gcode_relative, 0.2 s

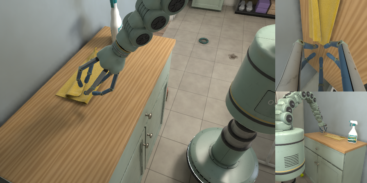R 333 -656 993, 27 -58 -77, 68 68 -27, 41, tips 0 -27 191, 25 -8 191, 16 22 191, -15 21 192, -25 -8 191. Camera 703 -298 1484, -62 -27 -74, -38 93 -3

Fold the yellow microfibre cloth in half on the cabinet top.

G91 G1 X-2.2 Y-4.2 Z-5.1 A0.1 B0.5 C0.0 S35.4
M100 (thumb) 0.0 5.0 0.0
M100 (index) -4.1 0.8 0.0
M100 (middle) -2.7 -3.7 -0.7
M100 (ring) 3.4 -4.6 -1.0
M100 (little) 4.1 0.7 0.1
